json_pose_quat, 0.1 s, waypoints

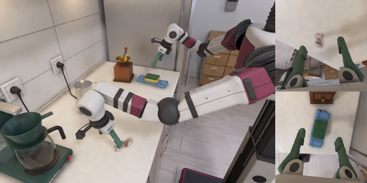R 510 -311 170, 40 -6 -91, -15 -99 0, 89. L 544 299 86, -10 -26 -96, 93 -36 0, 92. Camera 286 698 613, 28 -79 -55, -94 -33 0
{"right": {"position": [0.510, -0.311, 0.170], "rotation": [0.016, 0.975, -0.075, 0.208], "gripper": 0.089}, "left": {"position": [0.544, 0.299, 0.086], "rotation": [0.080, 0.817, 0.559, -0.115], "gripper": 0.092}}

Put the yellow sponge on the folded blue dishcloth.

{"done": true}
